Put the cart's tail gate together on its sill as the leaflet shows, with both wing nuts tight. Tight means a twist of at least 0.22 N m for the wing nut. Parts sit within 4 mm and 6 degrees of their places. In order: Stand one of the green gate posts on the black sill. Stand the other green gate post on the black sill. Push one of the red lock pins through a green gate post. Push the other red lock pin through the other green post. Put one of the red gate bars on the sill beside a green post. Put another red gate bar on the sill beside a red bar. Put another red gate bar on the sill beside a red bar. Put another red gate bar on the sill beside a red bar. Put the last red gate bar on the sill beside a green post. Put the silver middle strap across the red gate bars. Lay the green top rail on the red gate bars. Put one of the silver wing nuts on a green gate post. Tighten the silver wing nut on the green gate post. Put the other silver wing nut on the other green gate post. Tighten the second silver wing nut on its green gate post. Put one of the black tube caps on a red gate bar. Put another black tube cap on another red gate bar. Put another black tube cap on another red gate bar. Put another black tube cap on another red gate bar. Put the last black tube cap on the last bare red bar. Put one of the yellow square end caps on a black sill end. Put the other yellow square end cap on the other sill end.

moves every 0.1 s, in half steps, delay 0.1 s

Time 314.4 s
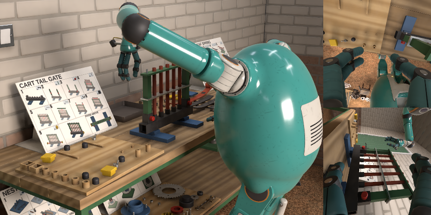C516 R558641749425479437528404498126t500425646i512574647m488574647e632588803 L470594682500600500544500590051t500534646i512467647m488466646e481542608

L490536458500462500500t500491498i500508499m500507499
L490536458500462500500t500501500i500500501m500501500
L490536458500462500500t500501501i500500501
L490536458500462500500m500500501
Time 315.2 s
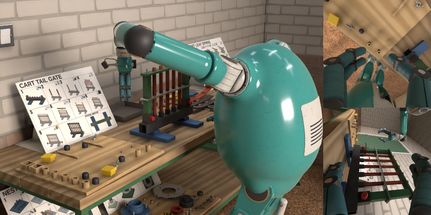C516 R558641749425479437528404498126t500425646i512574647m488574647e632588803 L466610664500600500489500599042t500530645i512471647m488471647e484549592

L490536458500462500500t500489497i500509498m500510498
L490538458500462500500t500499500i500501500m500501500
L490536458500462500500t500493499i500505499m500506499
L489536460500462500500t500502502i500499501m500499501
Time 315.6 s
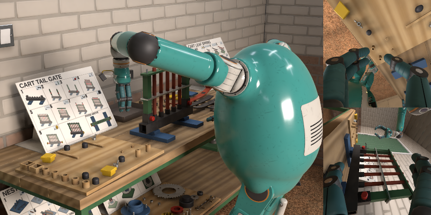C516 R558641749425479437528404498126t500425646i512574647m488574647e632588803 L463618655500600500461500592026t500521643i512479645m488478645e487553584

L490538461500462500500t500496500i500503500m500504500
L488540461500464500500t500504501i500498501m500499501
L488538461500464500500t500503501
L488540464500464500500i500498501
